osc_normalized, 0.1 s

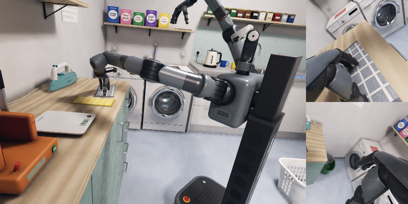R 532 -54 1362, 0 0 -100, 100 0 0, 96, tips 17 -13 122, 29 106 124, 6 107 125, -18 107 121. L 689 403 918, -3 -4 -100, -79 61 -1, 88, tips 16 6 124, 28 -99 125, 6 -99 124, -17 -99 121. Camera -252 971 1282, 63 -68 -36, -71 -70 9

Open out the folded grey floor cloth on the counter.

[0.000, 0.000, 0.000, 0.000, 0.000, 0.000, -1.00, 0.000, 0.000, 0.000, 0.000, 0.000, 0.000, 0.000, 0.000, 0.000, 0.000, 0.000, 0.000, 0.000, 0.000, 0.000, 0.000, 0.003, -0.028, -0.83, 0.000, 0.000, 0.000, 0.000, 0.000, 0.000, 0.000, 0.000, 0.000, 0.000, 0.000, 0.000]
